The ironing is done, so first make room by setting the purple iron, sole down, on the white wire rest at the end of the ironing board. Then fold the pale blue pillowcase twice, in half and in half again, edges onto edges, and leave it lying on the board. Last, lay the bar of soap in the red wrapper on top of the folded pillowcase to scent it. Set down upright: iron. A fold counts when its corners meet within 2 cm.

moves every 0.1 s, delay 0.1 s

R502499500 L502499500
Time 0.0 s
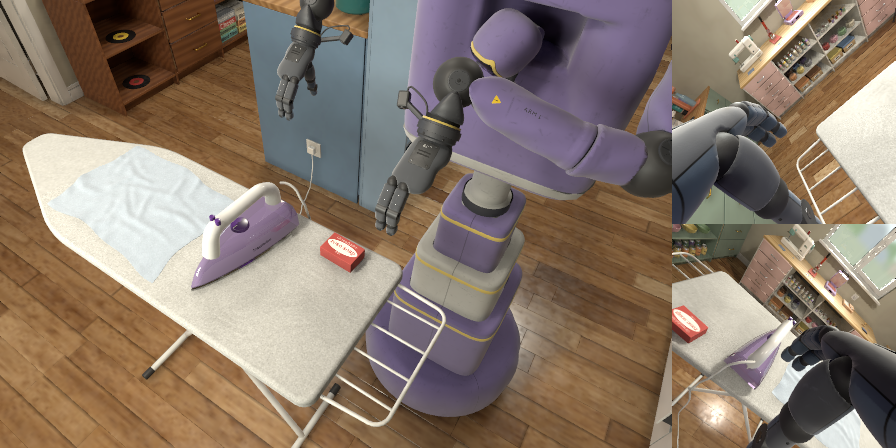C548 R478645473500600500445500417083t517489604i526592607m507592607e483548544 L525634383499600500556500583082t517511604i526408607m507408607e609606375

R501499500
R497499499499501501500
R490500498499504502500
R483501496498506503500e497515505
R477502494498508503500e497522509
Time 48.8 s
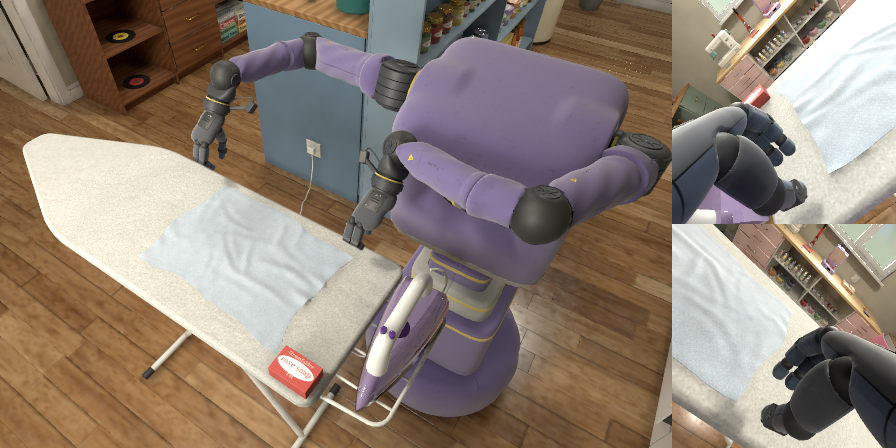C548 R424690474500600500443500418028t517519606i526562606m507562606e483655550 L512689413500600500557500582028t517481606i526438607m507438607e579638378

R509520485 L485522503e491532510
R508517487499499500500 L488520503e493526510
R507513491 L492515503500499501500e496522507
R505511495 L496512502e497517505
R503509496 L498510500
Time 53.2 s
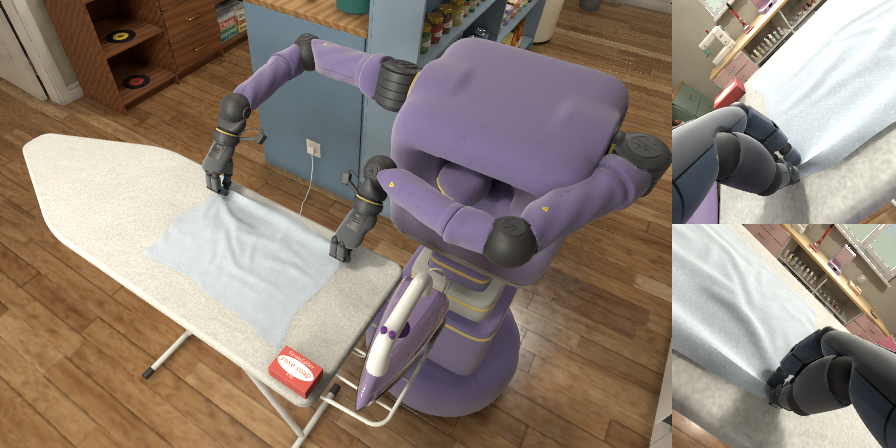C548 R428703467500600500443500418000t517536606i526548607m507548607e482656549 L505702415500600500557500582000t517465606i526453607m507453607e576657383

R509476505 L513475508e500486498
R514476506500499500500 L519477511500499500500e500479498
R518478508500498500500 L524479515500498500500e500473499
R518481508500498500500 L523483514500498500500e500474500
R515486506501498500500 L518488511500498499500e500479501
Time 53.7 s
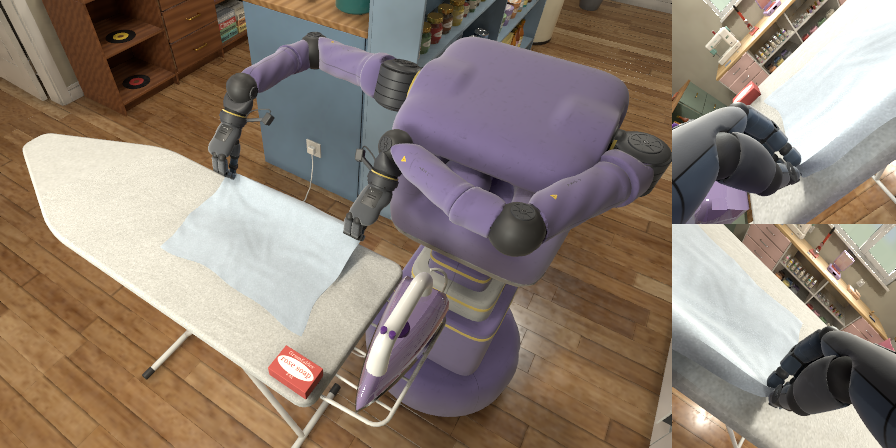C548 R435691471500600500445500416000t517536606i526548607m507548607e486657553 L514690421499600500555501583000t517465606i526453607m507453607e576645382

R509492503 L510493506e499488502
hold
hold
hold
hold
R501499500
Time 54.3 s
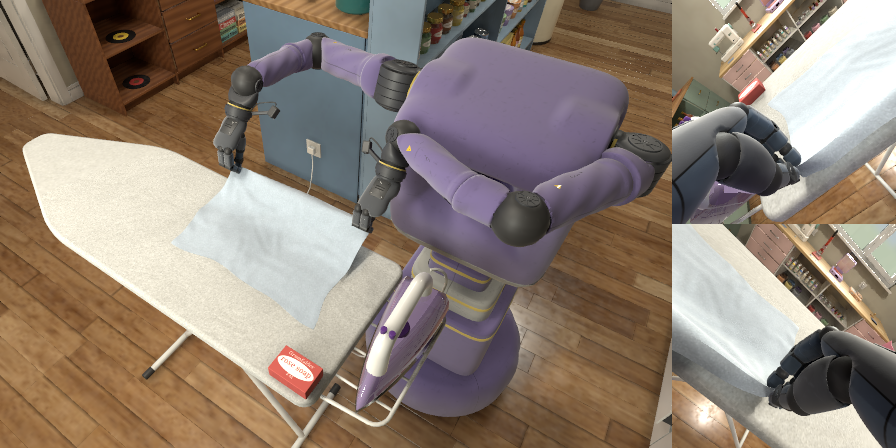C548 R437690471500600500446501416000t517536606i526548607m507548607e487657553 L516689423501600500554500584000t517465606i526453607m507453607e576642382

hold
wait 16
R496496491 L495497490
R490493480 L487495480
R484492470 L481493471
R481493466 L477493466
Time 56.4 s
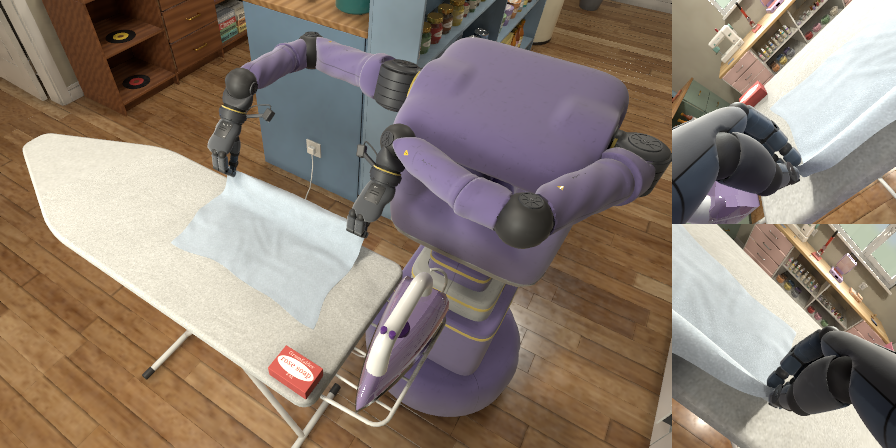C548 R433688463500600501446501416000t517536606i526548607m507548607e480654547 L511688415501600500554500584000t517465606i526453607m507453607e577641380

R481498465499501501500 L476497464
R481503466 L477502465500501501500e503501496
R481509468 L479508467e501504498
R482513470500500500500 L481512469500500502500e500509499
R485515474 L483516472e500512500
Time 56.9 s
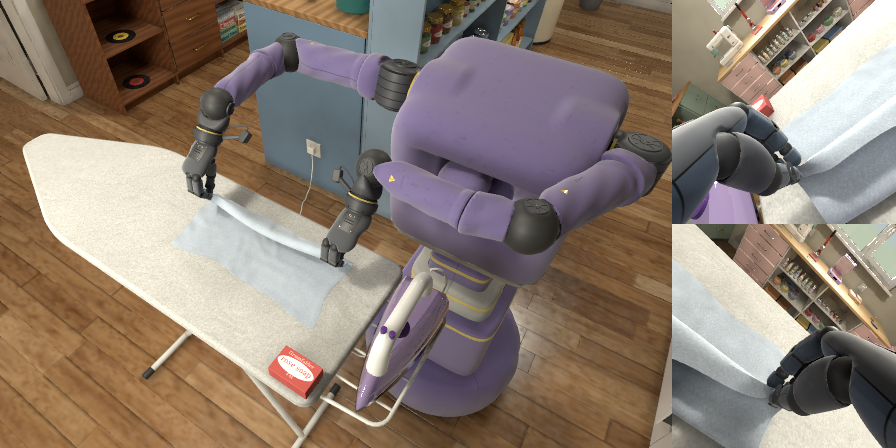C548 R421692445501600500445500416000t517536606i526548607m507548607e468648531 L498690396500600500555500584000t517465606i526453607m507453607e579643378

R487512478 L485515475501500501500e498516502
R490510483 L489512481e498519503
R492508486 L492509485500500501500e499515503
R493506488 L493507487
R493506488 L493507487500500501500
